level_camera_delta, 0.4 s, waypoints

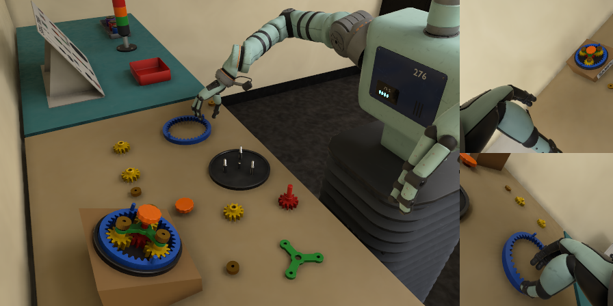R -71 573 969, -8 100 -3, -95 -9 -31, 30, tips 13 18 104, 18 60 105, 4 62 105. L 213 246 279, 0 100 0, 90 0 44, 81, tips 13 10 103, 18 -89 104, 3 -90 105. Base. Camera 620, 0 60 80, 100 0 0

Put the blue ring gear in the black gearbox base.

R501504504500501500498t500501500i500500499m500498500 L500500500500500500500 B500500500
